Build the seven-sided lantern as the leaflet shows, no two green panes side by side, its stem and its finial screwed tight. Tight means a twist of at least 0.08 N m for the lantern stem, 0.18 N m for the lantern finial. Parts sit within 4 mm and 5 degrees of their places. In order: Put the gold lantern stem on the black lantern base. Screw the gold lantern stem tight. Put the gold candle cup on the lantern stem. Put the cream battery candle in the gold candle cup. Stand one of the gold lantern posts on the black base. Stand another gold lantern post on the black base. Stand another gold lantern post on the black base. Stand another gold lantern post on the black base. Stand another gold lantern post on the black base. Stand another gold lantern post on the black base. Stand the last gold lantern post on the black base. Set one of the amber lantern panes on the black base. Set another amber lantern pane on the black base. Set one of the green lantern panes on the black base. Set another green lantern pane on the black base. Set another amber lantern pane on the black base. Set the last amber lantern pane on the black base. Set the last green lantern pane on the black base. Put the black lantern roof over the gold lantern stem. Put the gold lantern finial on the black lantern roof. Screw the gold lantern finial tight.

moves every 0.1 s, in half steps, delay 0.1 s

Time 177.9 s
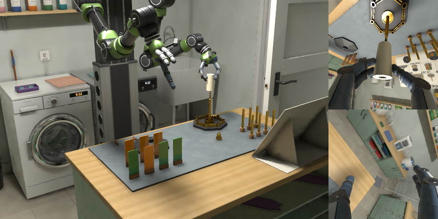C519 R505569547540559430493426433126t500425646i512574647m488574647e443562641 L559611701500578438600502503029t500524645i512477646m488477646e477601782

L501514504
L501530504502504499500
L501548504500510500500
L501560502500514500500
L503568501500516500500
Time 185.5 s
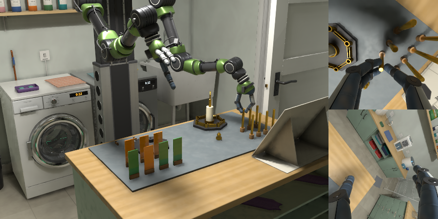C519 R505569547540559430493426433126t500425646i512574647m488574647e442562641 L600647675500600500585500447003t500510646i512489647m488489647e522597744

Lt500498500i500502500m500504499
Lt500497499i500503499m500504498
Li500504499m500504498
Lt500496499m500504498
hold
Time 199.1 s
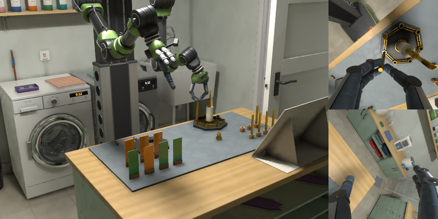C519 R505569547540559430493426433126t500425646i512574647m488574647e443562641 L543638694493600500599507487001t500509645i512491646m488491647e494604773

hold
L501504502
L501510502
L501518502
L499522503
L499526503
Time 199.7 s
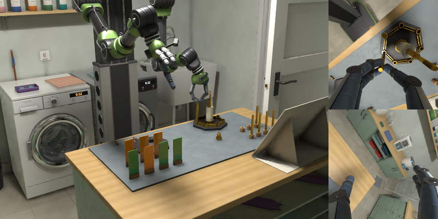C519 R505569547540559430493426433126t500425646i512574647m488574647e443562641 L543640694493600500599507487001t500509645i512491646m488491647e494604773

L499528503
L499520503
hold
hold
hold
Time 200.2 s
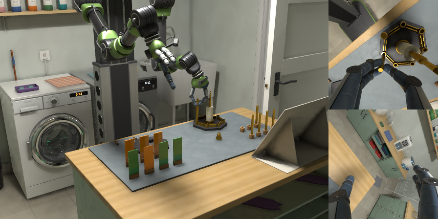C519 R505569547540559430493426433126t500425646i512574647m488574647e443562641 L543644695493600500599507487001t500509645i512491646m488491646e493604774

Lt500500501i500499500m500499500
Lt500501500i500500501m500501500
L499500503t500501500i500499500m500499500
L499498503t500503500i500497500m500497500
L499496503t500504500i500496500m500495500
L501490502t500508500i500491500m500491500
L503468501t500509500i500490500m500490500
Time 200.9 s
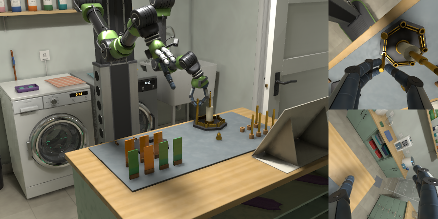C519 R505569547540559430493426433126t500425646i512574647m488574647e443562641 L543644695493600500599507487011t500514645i512486646m488485646e493604774

L510444499t500508500m500493500
L539438485500504500500m500497500
L574446468501510497500
L610468456499514496500
L634486454496514493500
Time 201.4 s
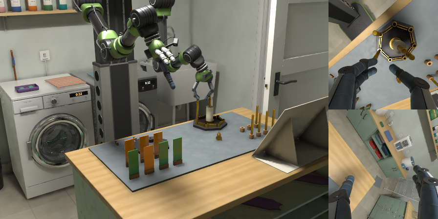C519 R505569547540559430493426433126t500425646i512574647m488574647e443562641 L552634691493600500598506483026t500522645i512479646m488479646e498604765

L651500466495514491500
L660506480495514491500
L660508494498512492500
L661508503498512492500
L660508507499512492500
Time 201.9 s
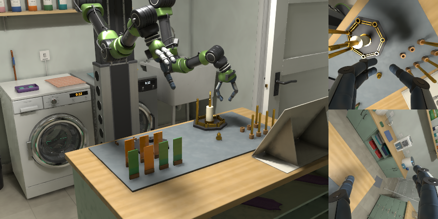C519 R505569547540559430493426433126t500425646i512574647m488574647e442562641 L588635686498600498596502473026t500522645i512479646m488479646e511602752

L662510508500512494500
L660512507501512496500
L653516505501512496500
L619528505501512497500
L580540506501510497500
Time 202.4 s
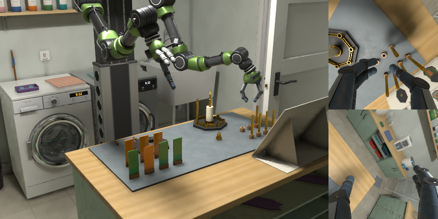C519 R505569547540559430493426433126t500425646i512574647m488574647e442562641 L618639687499600500594500465026t500522645i512479646m488479646e530595744

L540552506
L514556504
L501542504
L496524501
hold
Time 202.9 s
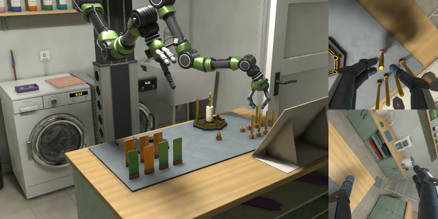C519 R505569547540559430493426433126t500425646i512574647m488574647e442562641 L621648688500600500593500463026t500522645i512479646m488479646e533593743

hold
hold
hold
Lt500496502i500503501m500503501
hold
Li500503501m500503501
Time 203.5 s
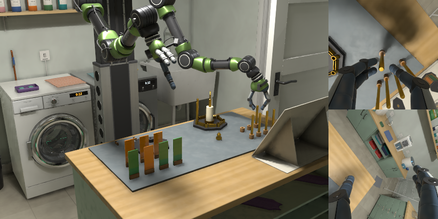C519 R505569547540559430493426433126t500425646i512574647m488574647e442562641 L621648688500600500593500463022t500520647i512480647m488481647e533593743

Lt500494500i500503501m500504501
Lt500493499i500504501m500505500
Lt500492499i500505500m500506499
Li500506499m500506499
Lt500497499i500506499
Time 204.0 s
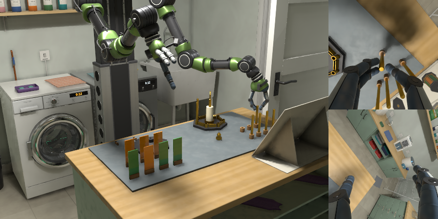C519 R505569547540559430493426433126t500425646i512574647m488574647e442562641 L621648688500600500593500463007t500510646i512486648m488488647e533593743

hold
Lt500498499i500506498
Lt500497499i500507498
Lt500496499i500508497
Lt500495498
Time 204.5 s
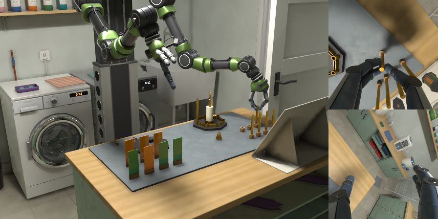C519 R505569547540559430493426433126t500425646i512574647m488574647e442562641 L621648688500600500593500463003t500510646i512489647m488490647e533593743

Lt500494498
L499494503
L499490503
L499482503
L499472503
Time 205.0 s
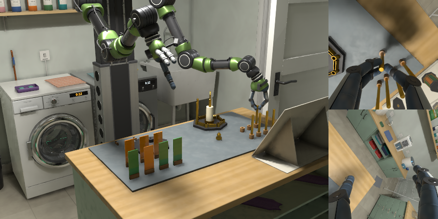C519 R505569547540559430493426433126t500425646i512574647m488574647e442562641 L621647688500600500593500463002t500509646i512489647m488490647e533593743

L499464503
L499458503
L496462501
hold
hold
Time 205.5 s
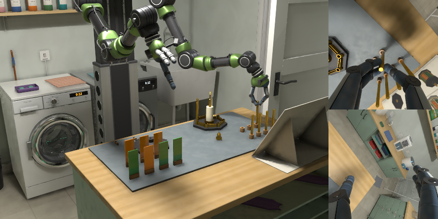C519 R505569547540559430493426433126t500425646i512574647m488574647e442562641 L621641688500600500593500463002t500509646i512489647m488490647e533593743

hold
hold
L475490512500494500500
L445482526500488500500
L409478544498478501500
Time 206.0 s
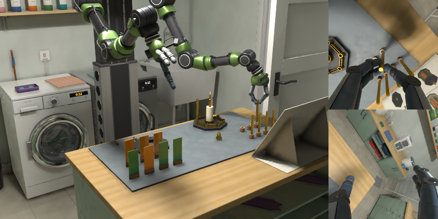C519 R505569547540559430493426433126t500425646i512574647m488574647e442562641 L618639689500600500594500465002t500509646i512489647m488490647e530595745

L382478557498472501500
L365482565498468501500
L358484569499466503500
L359486571499466503500
L360486573499464504500
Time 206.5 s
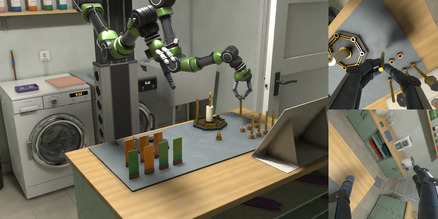C519 R505569547540559430493426433126t500425646i512574647m488574647e442562641 L595636700500600498599499484002t500509646i512489647m488490647e509603757

L358488575502462506500
L359490577504462505500
L370494574506464506500
L386500564506468504500
L421514547504476505500
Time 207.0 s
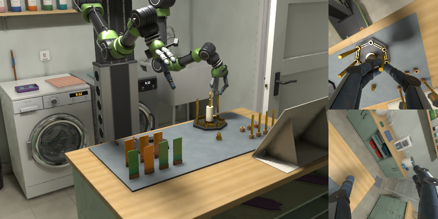C519 R505569547540559430493426433126t500425646i512574647m488574647e443562641 L565634716498600499599502511002t500509646i512489647m488490647e491604773

L450526529501484504500
L477524514501492502500
hold
hold
hold
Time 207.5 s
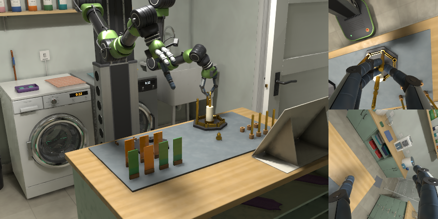C519 R505569547540559430493426433126t500425646i512574647m488574647e443562641 L559637719497600500598503518002t500509646i512489647m488490647e487603778

hold
L497502503
L495506504501500502500
hold
L496504501
hold
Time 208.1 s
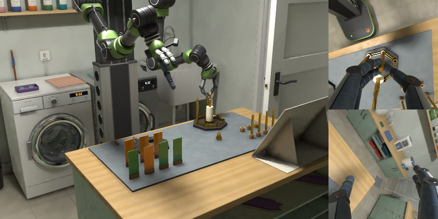C519 R505569547540559430493426433126t500425646i512574647m488574647e443562641 L559638719496600500598504518002t500509646i512489647m488490647e487603778

hold
hold
L501504502
L503508501
L503516501
L501520502
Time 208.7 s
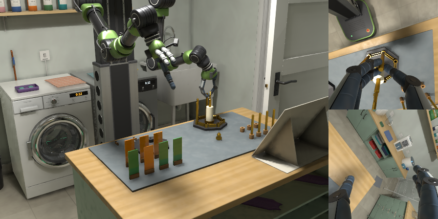C519 R505569547540559430493426433126t500425646i512574647m488574647e443562641 L559640719496600500598504518002t500509646i512489647m488490647e487603778

L499526503
L497526503
L499518503
L498510501
hold
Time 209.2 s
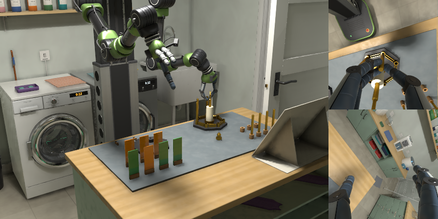C519 R505569547540559430493426433126t500425646i512574647m488574647e443562641 L559644719496600500598504518002t500509646i512489647m488490647e486603779

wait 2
Lt500502500i500499500
Lt500501500i500499500
L499498503t500499500i500501500
Lt500501500i500499500m500498500
L499496503t500502500i500497500m500497500
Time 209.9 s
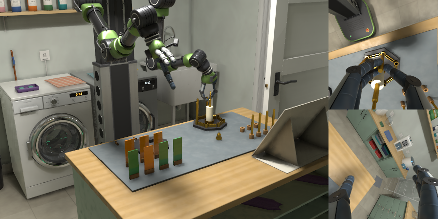C519 R505569547540559430493426433126t500425646i512574647m488574647e443562641 L559644719496600500598504518002t500509645i512490647m488490647e486603779

L498496501t500504500i500496500m500495500
L498494501t500509500i500492500m500492500
L498478501t500511500i500491500m500491500
L501454502m500494500
L522438489495504510500
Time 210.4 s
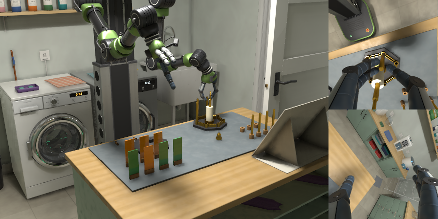C519 R505569547540559430493426433126t500425646i512574647m488574647e443562641 L559643719496600500598504518021t500519645i512481647m488481647e487603779

L558438471488512527500
L591450443483520537500
L609466416482526535500
L610482391484528522500
L600498375487528504500
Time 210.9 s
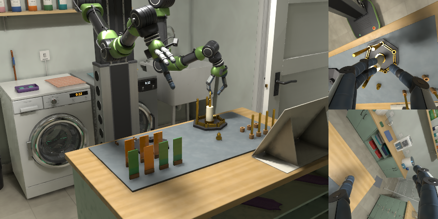C519 R505569547540559430493426433126t500425646i512574647m488574647e443562641 L572633709478597493597523507026t500522645i512479647m488479647e506603760

L590508364488530489500
L579512355491534478500
L575512349495540470500
L572512346498544467500
L575516348500548468500
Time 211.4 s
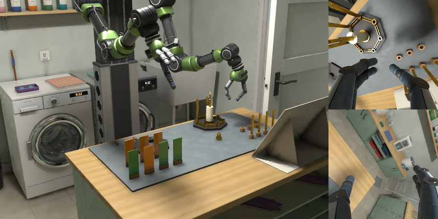C519 R505569547540559430493426433126t500425646i512574647m488574647e442562641 L591635681484598493597515482026t500522645i512479647m488479647e522597743

L576518351503552472500
L566524373505550475500
L549532404505542482500
L525544441505530488500
L510556474
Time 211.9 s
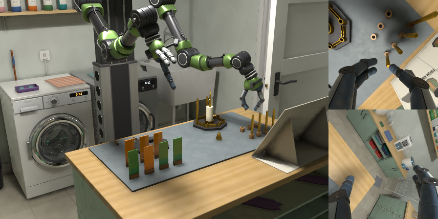C519 R505569547540559430493426433126t500425646i512574647m488574647e442562641 L606641654498600500586501450026t500522645i512479647m488479647e533587727

L500554494
L496538501
hold
hold
hold
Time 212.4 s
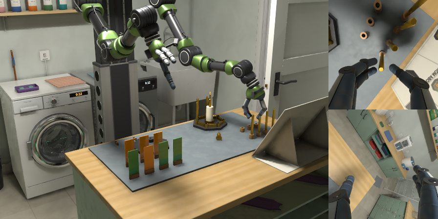C519 R505569547540559430493426433126t500425646i512574647m488574647e442562641 L607648652500600500585500447026t500522645i512479647m488479647e534586726

hold
Lt500495501i500504501m500505500
Lt500496502m500503501
Lt500496501m500503501
Lt500494500i500505500m500504500
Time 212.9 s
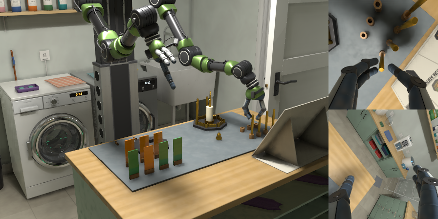C519 R505569547540559430493426433126t500425646i512574647m488574647e442562641 L607648652500600500585500447018t500518647i512482648m488482648e534586727

Lt500493499i500505500m500505500
Lt500493498i500505499m500506499
Lt500495499i500505499m500506499
Li500504499
hold
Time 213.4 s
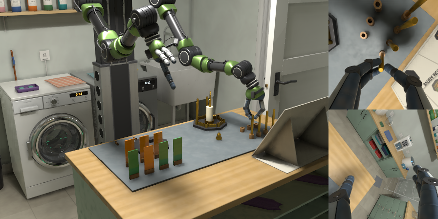C519 R505569547540559430493426433126t500425646i512574647m488574647e442562641 L607648652500600500585500447004t500510646i512489647m488489647e534586727

Li500503500
Lt500498499i500504499m500502499
Lt500497499i500504499m500503499
Li500504498
Lt500496499i500504498m500503499
L499496503m500503499
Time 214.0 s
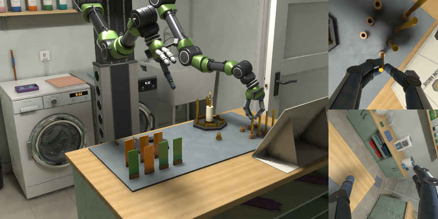C519 R505569547540559430493426433126t500425646i512574647m488574647e442562641 L607648652500600500585500447001t500509646i512491646m488490647e534586727

L498492501
L498484501
L498472501
L499464503
L499458503
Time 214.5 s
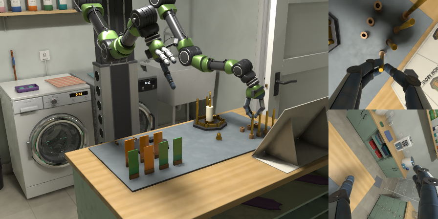C519 R505569547540559430493426433126t500425646i512574647m488574647e442562641 L607645652500600500585500447001t500509646i512491646m488490647e533586727

L499462503
L498474501
hold
hold
hold
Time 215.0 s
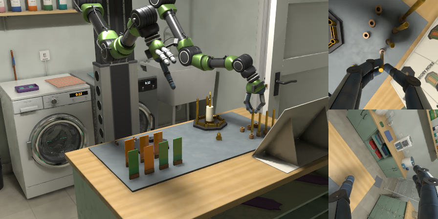C519 R505569547540559430493426433126t500425646i512574647m488574647e442562641 L607640652500600500585500447001t500509646i512491646m488490647e534586726

hold
L471490520501486502500
L440484536501472504500
L401480557500452506500
L376478572500438506500
L361478583502426506500
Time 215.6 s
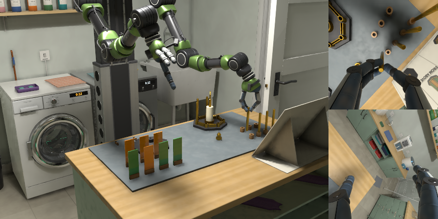C519 R505569547540559430493426433126t500425646i512574647m488574647e442562641 L597638658498600500592502462001t500509646i512491646m488490647e525593733

L354480589501420504500
L353480592503416501500
L353482592502414499500
L365486588503414497500
L380494579503420495500
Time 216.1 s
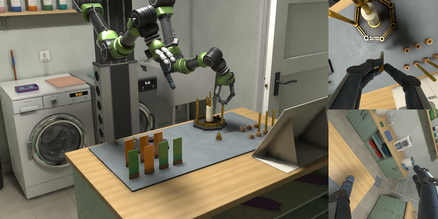C519 R505569547540559430493426433126t500425646i512574647m488574647e442562641 L567634675497600498599503517001t500509646i512491646m488491647e508601747

L415510557503438495500
L448522534503460497500
L478522516
hold
hold
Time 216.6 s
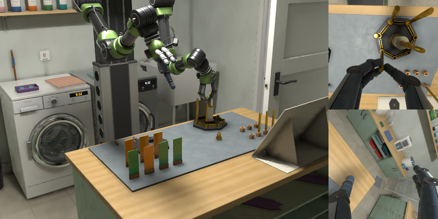C519 R505569547540559430493426433126t500425646i512574647m488574647e443562641 L554637684501600499587500549001t500509646i512491646m488491647e503603752

L499500503501498502500
hold
hold
hold
L499502503499500498500
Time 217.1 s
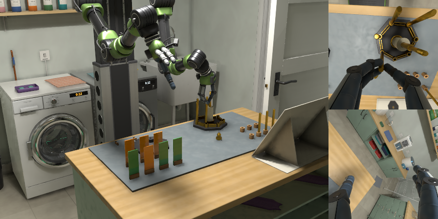C519 R505569547540559430493426433126t500425646i512574647m488574647e443562641 L554637684500600499586500550001t500509646i512491646m488491647e503603752

L499506503
L499508503
hold
hold
hold
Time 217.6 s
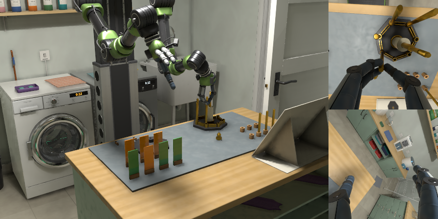C519 R505569547540559430493426433126t500425646i512574647m488574647e443562641 L554638684501600499586500550001t500509646i512491646m488491647e503603752

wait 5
L500504500
L499510498
L500518500
L498522501
L497526503
L497528503
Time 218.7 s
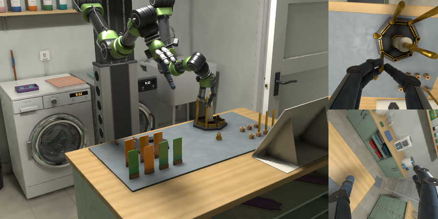C519 R505569547540559430493426433126t500425646i512574647m488574647e443562641 L554641683501600499587500550001t500509646i512491646m488491647e503603753

L497520503
hold
L499504503
hold
hold
Lt500501500i500499500m500499500
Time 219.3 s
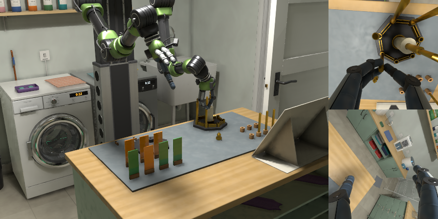C519 R505569547540559430493426433126t500425646i512574647m488574647e443562641 L553644683501600499587500550002t500510646i512491646m488491646e503603753

L499500503t500501500i500500501m500499500
Lt500501500i500498500m500498500
L499498503t500502500i500497500m500497500
L501496502t500504500i500495500m500496500
L501490502t500509499i500491500m500491500
L501466502t500511499i500486500m500487500
L506442500498502501500t500508500i500492501m500492501
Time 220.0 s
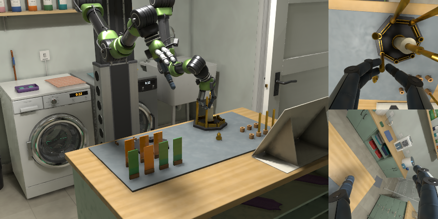C519 R505569547540559430493426433126t500425646i512574647m488574647e443562641 L554643683501600499586500550019t500518645i512483646m488482646e503603753

L535434484498516501500m500497500
L573446466496530501500
L612468449498540501500m500501500
L637488443497546499500
L649500441499546498500
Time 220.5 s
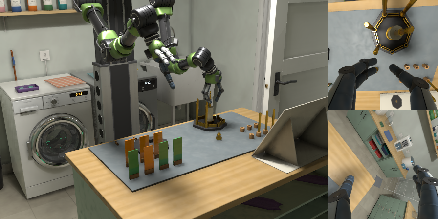C519 R505569547540559430493426433126t500425646i512574647m488574647e442562641 L566634678500600498593501536026t500522646i512478647m488479647e510600744

L656506443499546496500
L658508443499546496500
L658510443499546496500
L655512446501546496500
L648516450501546497500
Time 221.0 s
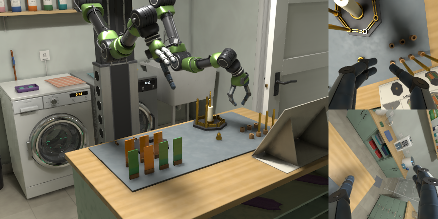C519 R505569547540559430493426433126t500425646i512574647m488574647e442562641 L598636666500600498600500504026t500522646i512479647m488479647e527591731

L618528462501540497500
L582542473500530500500
L542556488499518498500
L515560495
L501544502499504498500
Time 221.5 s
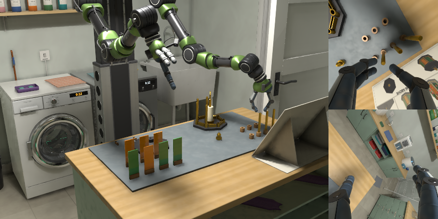C519 R505569547540559430493426433126t500425646i512574647m488574647e442562641 L618643659499600500598501481026t500522646i512479647m488479647e539582724

L496524501
hold
hold
hold
hold
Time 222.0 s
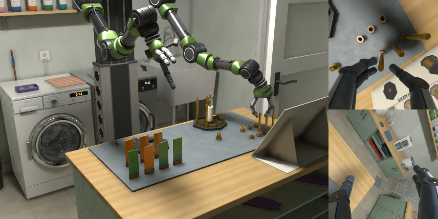C519 R505569547540559430493426433126t500425646i512574647m488574647e442562641 L618648659500600500598500480026t500522646i512479647m488479647e540581724

Lt500496502i500503501m500503501
hold
Lt500495501i500503501m500503501
Lt500493499i500505500m500504500
Lt500492499i500505500m500505500
Lt500493498i500506499m500505499
